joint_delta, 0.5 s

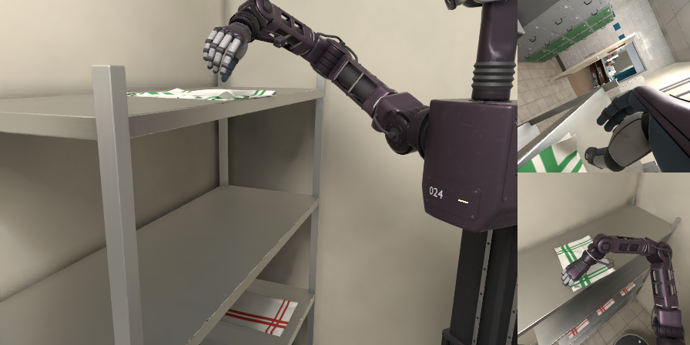R joints -9 118 33 95 146 -54 -50, 468 -262 1553, 45 11 -89, 45 83 32, 30, tips 12 18 104, 17 61 105, 3 61 106, -10 61 102, -23 63 91. Torso joints 926. Camera 729 528 1552, -38 -89 -23, -92 39 1

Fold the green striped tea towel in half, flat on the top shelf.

R439544528427506356364500t500500500i501500501m500499500r500500500l500500500
